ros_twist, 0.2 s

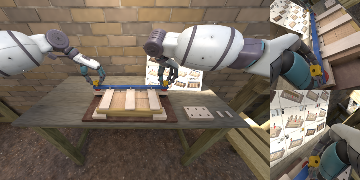R 764 -99 131, 1 1 -100, 49 -87 0, 27, tips 20 33 153, 31 81 154, 5 80 154. L 698 326 128, 1 0 -100, -35 94 0, 28, tips 22 -34 153, 30 -82 155, 6 -82 154. Camera 263 13 422, 79 12 -60, 15 -99 0

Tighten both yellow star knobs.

right_twist: {linear: {x: 0.000, y: 0.000, z: 0.000}, angular: {x: 0.00, y: 0.00, z: 0.00}}
right_gripper: {position: 0.031}
right_thumb: {thumb_x: -0.001, thumb_y: -0.010, thumb_z: 0.000}
right_index: {index_x: 0.001, index_y: 0.013, index_z: 0.000}
right_middle: {middle_x: 0.000, middle_y: 0.013, middle_z: 0.000}
left_twist: {linear: {x: 0.000, y: 0.000, z: 0.000}, angular: {x: 0.00, y: 0.00, z: 0.00}}
left_gripper: {position: 0.031}
left_thumb: {thumb_x: 0.000, thumb_y: 0.010, thumb_z: 0.000}
left_index: {index_x: 0.000, index_y: -0.015, index_z: 0.000}
left_middle: {middle_x: 0.000, middle_y: -0.013, middle_z: -0.001}
